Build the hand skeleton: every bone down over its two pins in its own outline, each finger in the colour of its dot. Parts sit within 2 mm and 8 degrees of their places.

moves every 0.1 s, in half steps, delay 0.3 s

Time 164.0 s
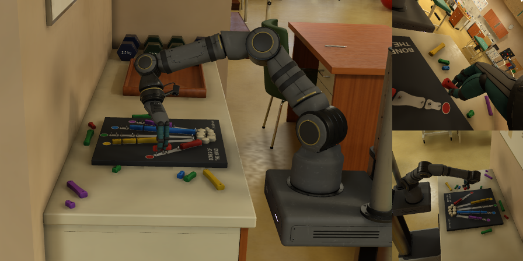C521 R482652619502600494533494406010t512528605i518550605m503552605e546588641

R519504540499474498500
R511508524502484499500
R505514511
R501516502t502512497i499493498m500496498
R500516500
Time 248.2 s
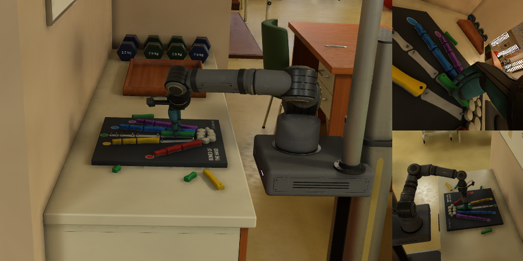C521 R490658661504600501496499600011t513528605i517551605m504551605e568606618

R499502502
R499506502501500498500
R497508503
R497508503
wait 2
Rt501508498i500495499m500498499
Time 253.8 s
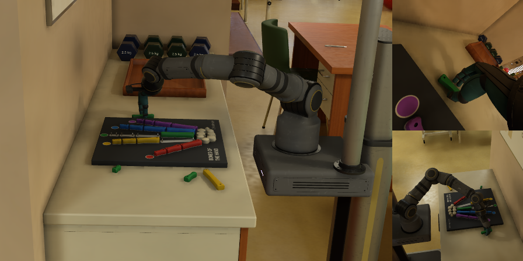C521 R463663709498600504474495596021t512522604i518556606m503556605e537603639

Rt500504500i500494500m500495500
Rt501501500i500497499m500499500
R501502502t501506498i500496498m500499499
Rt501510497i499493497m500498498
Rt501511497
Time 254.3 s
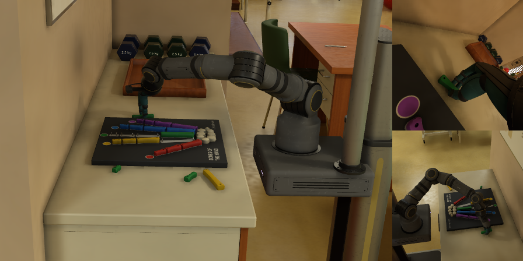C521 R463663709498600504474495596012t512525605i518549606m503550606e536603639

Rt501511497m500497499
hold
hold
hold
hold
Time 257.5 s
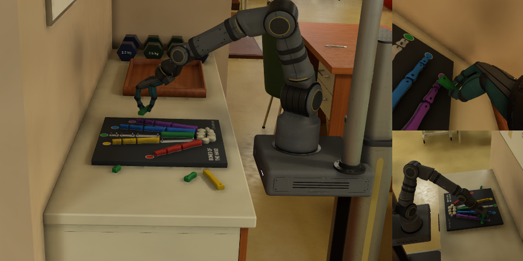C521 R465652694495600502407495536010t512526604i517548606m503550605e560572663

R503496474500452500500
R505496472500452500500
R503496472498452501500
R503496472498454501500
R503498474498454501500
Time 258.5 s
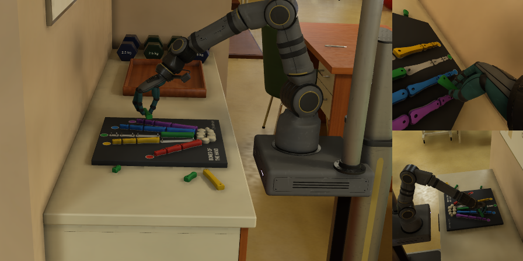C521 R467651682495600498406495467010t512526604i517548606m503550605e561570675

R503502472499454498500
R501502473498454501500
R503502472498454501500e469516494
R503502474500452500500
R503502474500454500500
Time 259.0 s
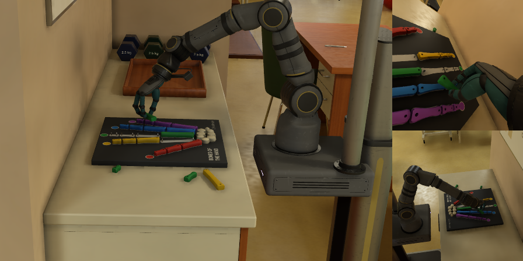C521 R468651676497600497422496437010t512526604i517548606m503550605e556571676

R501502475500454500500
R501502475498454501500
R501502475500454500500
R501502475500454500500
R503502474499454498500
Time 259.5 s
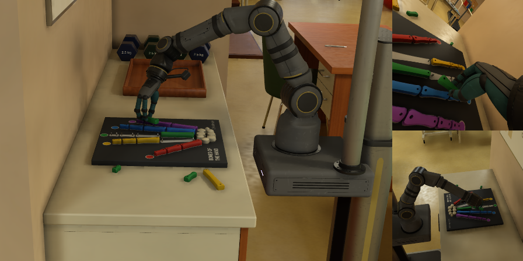C521 R468651670498600496447495415010t512526604i517548606m503550605e550575675

R503502474499454498500
R501504475499456498500
R500506475500460500500
R501506479500466500500
R502504485498474501500
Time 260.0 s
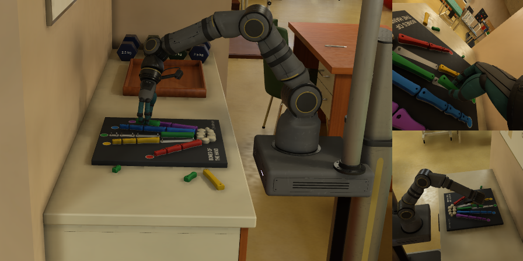C521 R468652665500600495479495402010t512526604i517548606m503550605e543579675

R502506491498484501500
R501512498
R502514499500498500500
R502516501
R500512500
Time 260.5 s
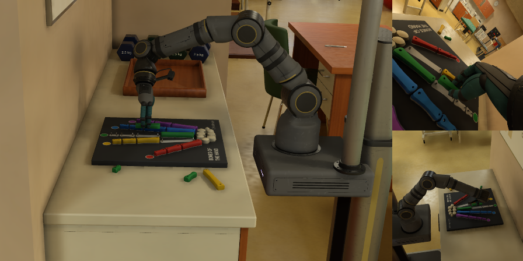C521 R469653660501600495502495400010t512526604i517548606m503550605e538583674

R498510501
hold
hold
R501500502
hold
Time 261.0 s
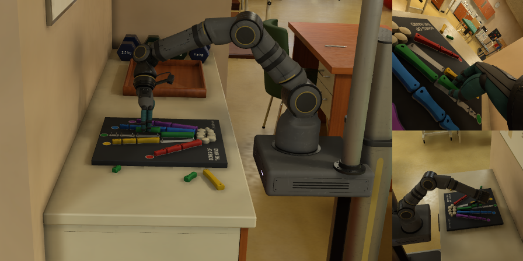C521 R469656660501600495503495400010t512526604i517548606m503550605e537584674

hold
R501500502501504502500
R502500501501506502500
R502502499
hold
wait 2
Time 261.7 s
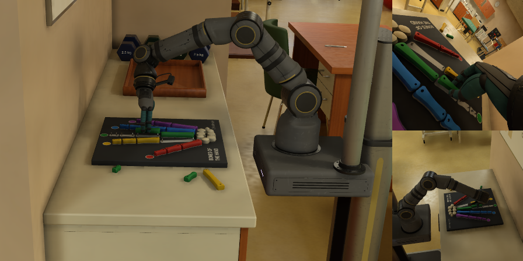C521 R469656660500600495501495400010t512526604i517548606m503550605e538583674

R499500502
R499502502
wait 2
R501502502
R501504502
R500506500
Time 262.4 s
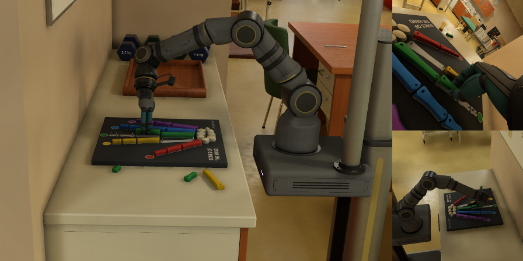C521 R469657660500600495500495400010t512526604i517548606m503550605e538583674

R500506500
hold
hold
hold
R500502500
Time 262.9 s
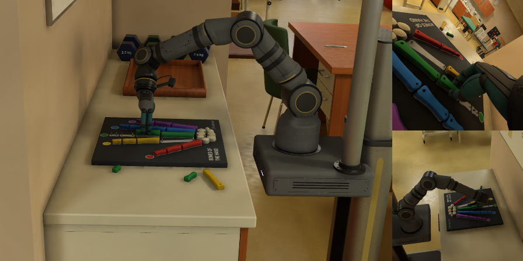C521 R469658660500600495500495400010t512526604i517548606m503550605e538583674

R498506501
hold
R499506502
R501504502500502500500
hold
Ri500493498m501496498
hold
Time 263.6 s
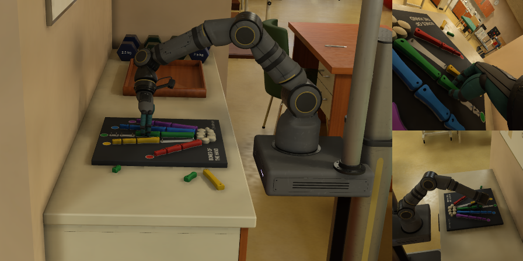C521 R469659660500600495500495400010t512526604i517548606m503550605e537584674

hold
R501498502t501505499i500497499m500498499
Rt499500500i499500500m499500500
Rt500499500i500501500m499501500
R500496500t500498500i500502500m500502500
R500492500t500498500i500502500m500502500
R500484500t500497500i500503500m500503500
R501472502t501496500i500507499m500505500
R501466502t501498500
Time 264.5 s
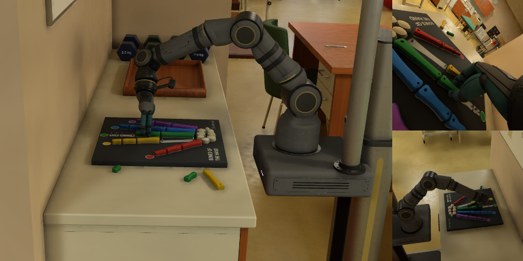C521 R469659660500600495499495400014t511525604i517550606m503551605e538583674

R499472502
hold
R498494501
hold
hold
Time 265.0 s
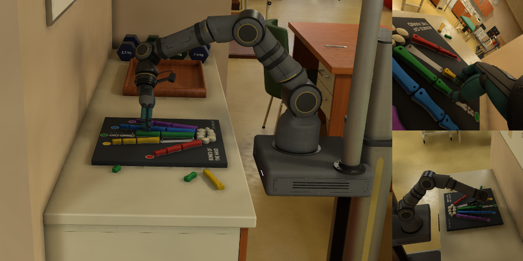C521 R469654660500600495499495400023t512521604i517557605m503557605e539582675

hold
R505498495500506500500t501499500i500501500m500502500
R508496485500514500500
R516494475500524500500
R522492465500532500500
R526492460500540500500
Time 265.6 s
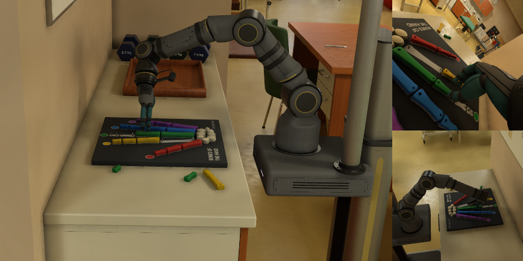C521 R469653660500600495498495400024t512521604i517558605m503558605e539582675

R527492455500544500500
R527492455500546500500
R527494453500546500500
R527494453500546500500
R526496451500546500500
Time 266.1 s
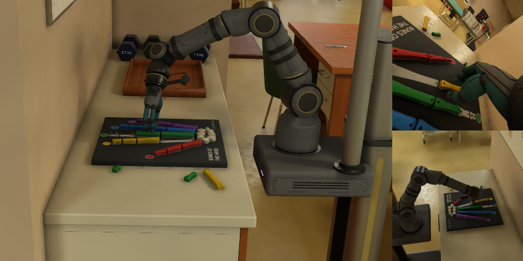C521 R474652652499600496473495404025t513521604i517558605m503559605e549575673

R526496451500544500500
R526498451499544498500
R527498453499546498500
R527498455502546499500
R527500453502546499500
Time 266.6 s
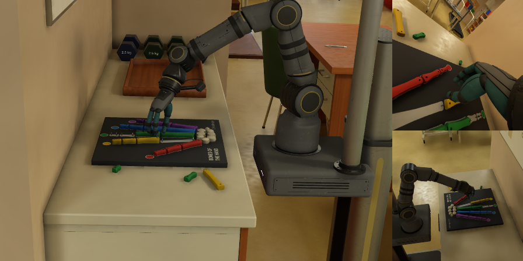C521 R480651642498600496443496418025t513521604i517558605m503559605e562570672

R526500451502546499500
R525500454500544500500
R525498454498542501500
R525498456498540501500
R525500456500542500500
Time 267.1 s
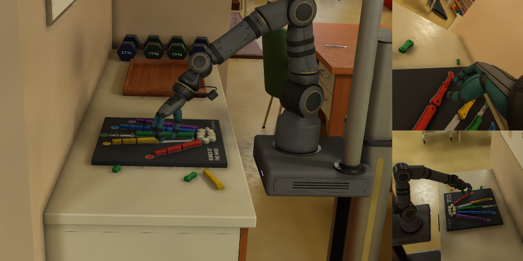C521 R486651633498600498419497442025t513521604i517558605m503559605e571567673

R523500454500544500500
R521500455500546500500
R521500455498546501500
R523500454500548500500
R525500454501548502500
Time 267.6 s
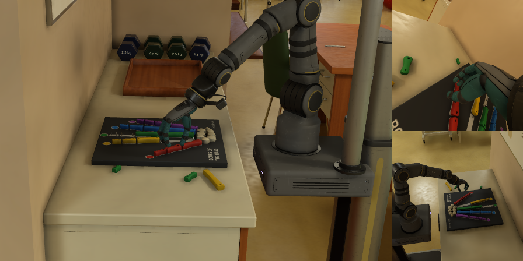C521 R492652623498600499405497468025t513521604i517558605m503559605e574567672

R525502454501548502500
R525504454501546502500
R525506456500546500500
R525508454500546500500
R527508453499546498500e484520442
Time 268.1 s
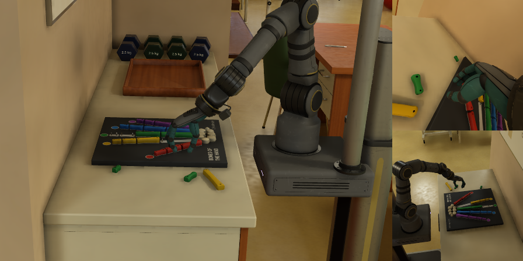C521 R497652613497600500400497501025t513521604i517558605m503559605e572568667

R525510454500546500500
R523510456500542500500
R519510462500538500500
R516510469500530500500
R511508480500522500500
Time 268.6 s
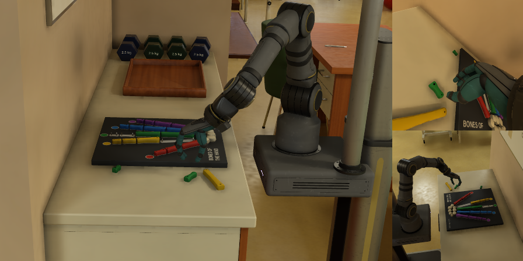C521 R503654603497600501406497534025t513521604i517558605m503559605e568572656

hold
hold
hold
hold
hold
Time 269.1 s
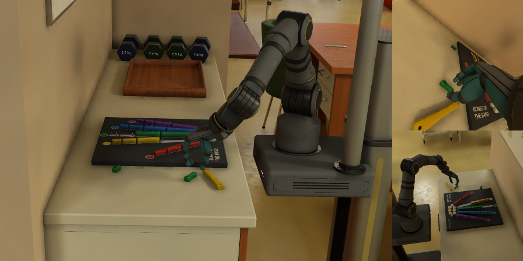C521 R506655597497600502414496550025t513521604i517558605m503559605e566576647

R493504506498500499500
R486510510
R483516513
R482520511
R489524507
R495526503
R499526502
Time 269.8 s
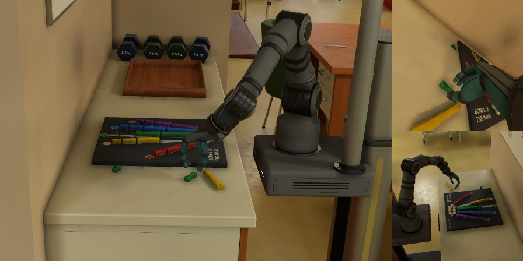C521 R504657598498600501414497551025t513521604i517558605m503559605e565576647

R498522501
R498516501
R499510502
hold
hold
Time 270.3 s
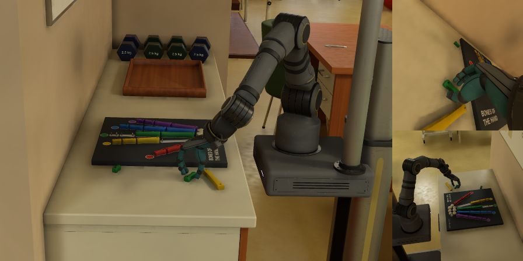C521 R503662599498600501414497550025t513521604i517558605m503559605e564577645

Rt500503500i500498500m500497500
Rt499505500i500496500m500495500
Rm500495500
Rt499505500i500496500m500495500
Rt500504500i500496500m500495500
Rt500505500i500496500m500495500
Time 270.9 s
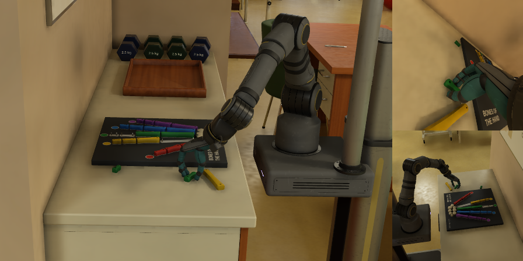C521 R503663599498600501414498550022t513522605i517557605m503557605e564578645

Rt500505500i500495500m500494500
Rt500505500i500495500m500494500
Rt500502499i500498500m500499499
Rt500506498i500498499m501499499
Rt501511496i500496498m501498498
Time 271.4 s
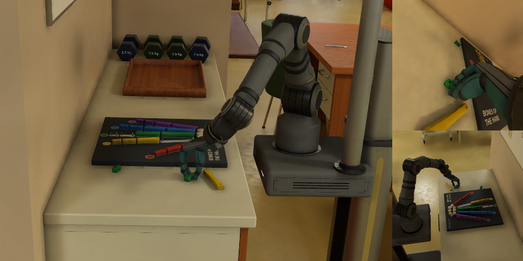C521 R503663599498600501414498550011t513527605i517551605m503549606e564578645

hold
Rm500496498
Ri500495498
Rt500508498
hold
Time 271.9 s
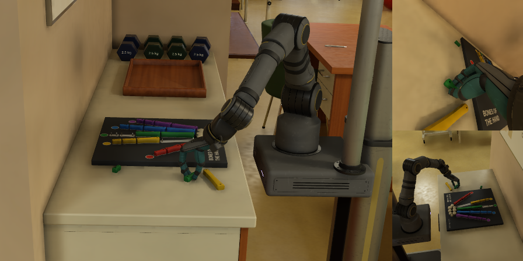C521 R503663599498600501414497550009t513528604i518550605m504549606e564578645

hold
R501494502
R501488502
R501478502
R501470502
R500460500
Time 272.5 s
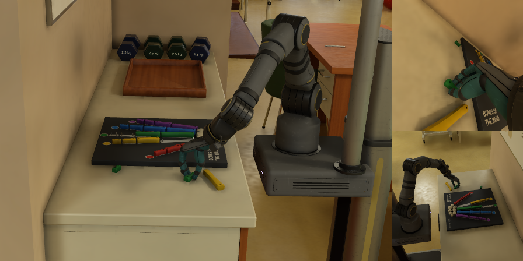C521 R503663599498600501414497550009t513528605i518550605m503549605e564578645

R498456501498498501500
R494464508500492500500
R488478516500486500500
R480488526500476500500
R474494534500468500500
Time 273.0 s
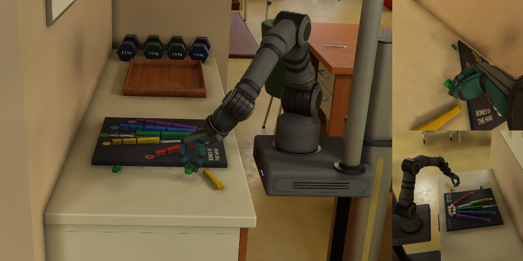C521 R503657599498600501414497550009t513528605i518550605m503549605e565576647

R470492541500462500500
R467492546500458500500
R467490548500456500500
R465490547500454500500
R464490545500454500500t501509497i500496499
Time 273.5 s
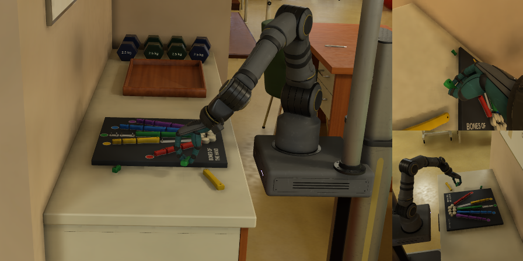C521 R499654604497600500406497535009t513528605i518550605m503549605e567573654

R464492543500454500500
R464492545499454498500
R464492545499454498500
R465494549499454498500
R465494549498454501500
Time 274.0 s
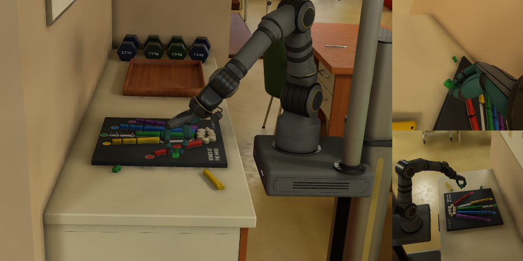C521 R492652613498600500400498502009t513528604i518550605m503549605e569569663

R467494548498454501500
R465494547501454502500
R464496545501454502500
R463498545501454502500
R464500545500454500500
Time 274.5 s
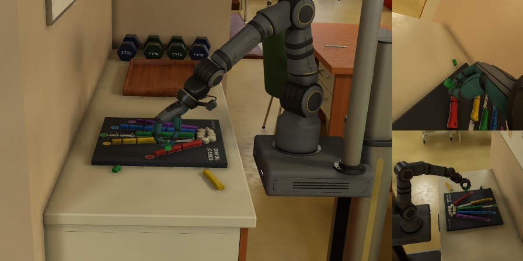C521 R485651622499600499405499470009t513528604i518550605m503549605e569568669

R464500545500454500500
R466498544500452500500
R464498545498452501500
R464500545498452501500
R464500545498454501500
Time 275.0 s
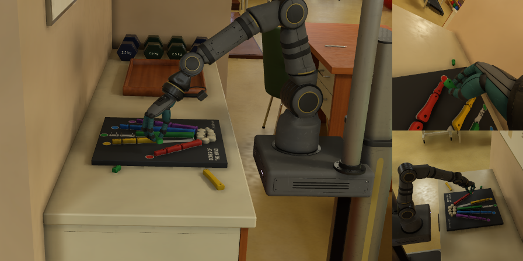C521 R477651632499600499419498441009t513528604i518550605m503549605e564569672

R464502545500454500500
R464500545500454500500
R464502545500454500500
R464502545500454500500
R464504545500454500500
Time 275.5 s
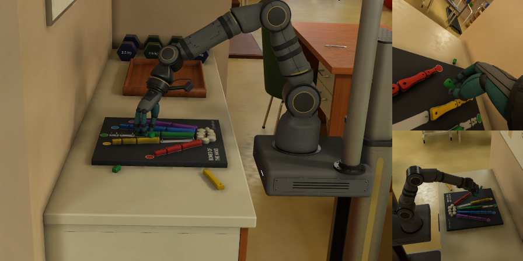C521 R470651641499600498444498417009t513528604i518550605m503549605e554573676

R464502545500454500500
R466504544500454500500
R468504544500456500500
R470506541500458500500
R471506539500460500500
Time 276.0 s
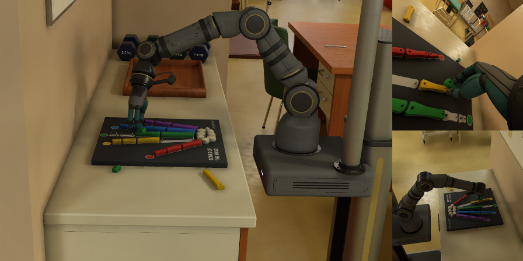C521 R463651649500600498471498404009t513528604i518550605m503549605e541581681

R475506532500466500500
R480508526500474500500
R488510516
R494514508
R499514502500498500500
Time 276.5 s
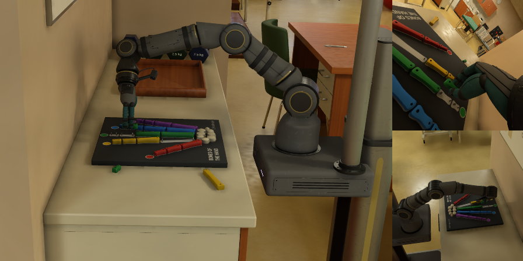C521 R456652658501600498505498400009t513528604i518550605m503549605e529593684

R500516500
R500514500
R500510500
hold
hold
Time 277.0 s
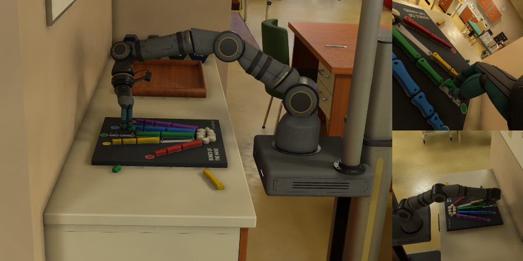C521 R454655660501600498511498401009t513528604i518550605m503549605e526598685

hold
R501500502501500502500
hold
R501502502
hold
Rt501508498i499494498m500495498
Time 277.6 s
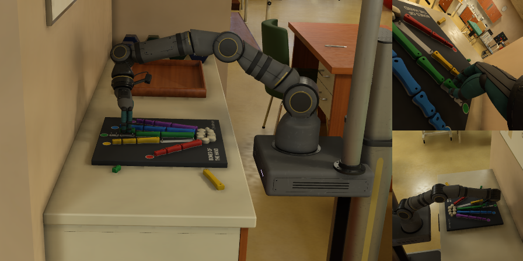C521 R454656660501600498511498401009t513528604i518550605m503549605e526598685

R501502502
R501502502
R500504500
R500506500
R500506500
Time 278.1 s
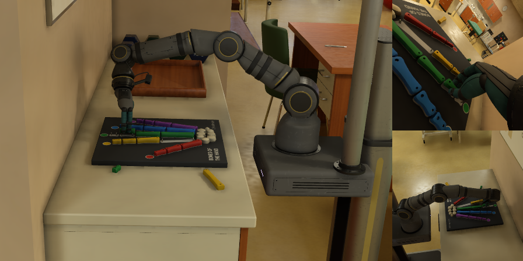C521 R454657660500600498511498401009t513528604i517550605m503549605e526598685

hold
hold
R499502502
hold
hold
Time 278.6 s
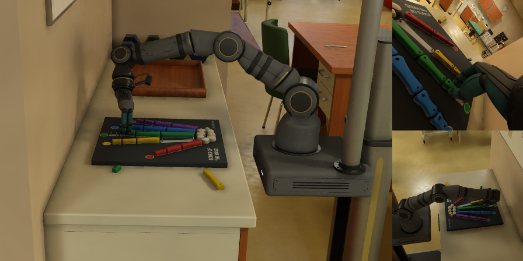C521 R454658660500600498512498401008t514528605i517550605m503548605e526598685

R498500501t499509497m500497499
R498498501503498495500
R498498499506494490500
R498498499511492487500
R495498497510490485500
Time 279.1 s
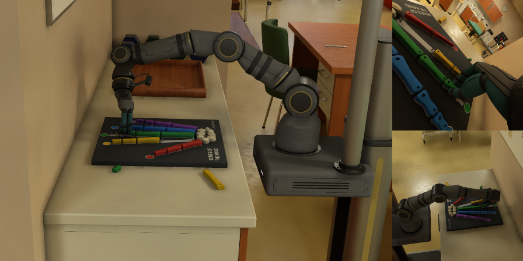C521 R454658660500600498512498401008t514528605i517550605m503548605e526598685

R497498497512492484500
R498498499508494490500
hold
hold
hold
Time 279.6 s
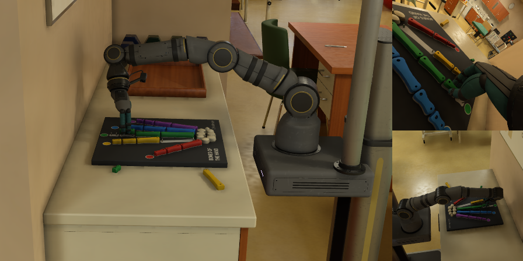C521 R454657660508600504517503401009t513528604i517550605m503548605e521607682

R500498500498506501500
R502500501498510501500
hold
hold
hold
